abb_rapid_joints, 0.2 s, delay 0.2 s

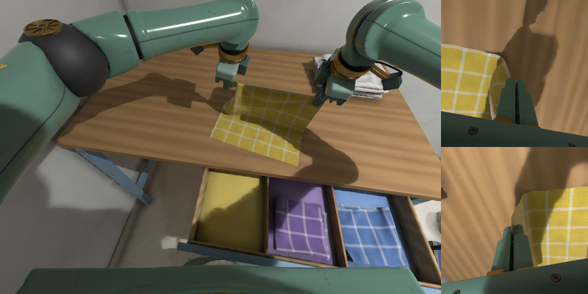R joints 86 53 -70 109 108 -113 18, 542 -265 935, 27 -3 -96, -92 29 -26, 2. L joints 102 -1 -93 61 105 -99 -13, 625 -22 922, 29 5 -95, 92 -30 27, 2. Torso joints 254. Base. Head 0 57. Camera 172 0 1274, 54 0 -84, 0 -100 0
T_ROB_R: MoveAbsJ [86.1,52.5,-69.7,109.3,107.5,-113.5,17.6], vmax, fine, tool0;
T_ROB_R: g_MoveTo 1.8;
T_ROB_L: MoveAbsJ [101.6,-0.9,-92.7,61.0,105.4,-99.3,-13.0], vmax, fine, tool0;
T_ROB_L: g_MoveTo 1.8;
Set_torso [253.8];
Set_base [0.0,0.0,0.0];
Set_head [-0.1,57.1];

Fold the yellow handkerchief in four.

T_ROB_R: MoveAbsJ [83.3,54.8,-71.0,118.2,101.7,-111.7,23.3], vmax, fine, tool0;
T_ROB_R: g_MoveTo 0.0;
T_ROB_L: MoveAbsJ [101.1,5.2,-95.0,75.7,100.5,-96.8,-4.2], vmax, fine, tool0;
T_ROB_L: g_MoveTo 0.0;
Set_base [0.0,0.1,0.0];
